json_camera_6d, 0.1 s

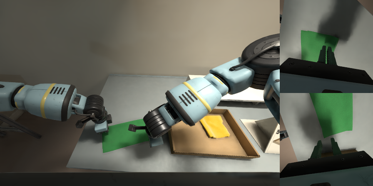R 55 211 491, 0 55 84, -18 -82 54, 30. L -182 199 542, 0 70 71, -25 -69 68, 6. Base. Head 0 46. Camera 578, 0 -70 -72
{"right": {"position": [0.055, 0.211, 0.491], "rotation": [-0.983, 0.154, -0.098, -0.182, -0.822, 0.540], "gripper": 0.030}, "left": {"position": [-0.182, 0.199, 0.542], "rotation": [-0.968, 0.176, -0.177, -0.250, -0.690, 0.679], "gripper": 0.006}, "base": [0.000, 0.000, 0.000], "head": [-0.001, 0.798]}

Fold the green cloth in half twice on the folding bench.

{"right": {"position": [0.064, 0.199, 0.486], "rotation": [-0.983, 0.139, -0.118, -0.182, -0.744, 0.643], "gripper": 0.030}, "left": {"position": [-0.183, 0.196, 0.546], "rotation": [-0.967, 0.180, -0.182, -0.256, -0.688, 0.679], "gripper": 0.000}, "base": [0.000, 0.000, 0.000], "head": [-0.001, 0.798]}
